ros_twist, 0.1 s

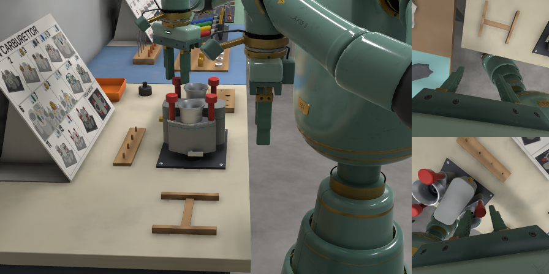R 390 -175 156, 0 0 -100, 56 -83 0, 38. L 325 245 193, 0 0 -100, -28 -96 0, 72. Base. Camera 590 1008 529, -20 -89 -40, -98 22 -1

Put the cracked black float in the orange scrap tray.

right_twist: {linear: {x: 0.004, y: -0.008, z: 0.065}, angular: {x: 0.00, y: -0.01, z: 1.80}}
right_gripper: {position: 0.038}
left_twist: {linear: {x: 0.000, y: 0.000, z: 0.000}, angular: {x: 0.00, y: 0.00, z: 0.00}}
left_gripper: {position: 0.072}
cmd_vel: {linear: {x: 0.000, y: 0.000}, angular: {z: 0.00}}
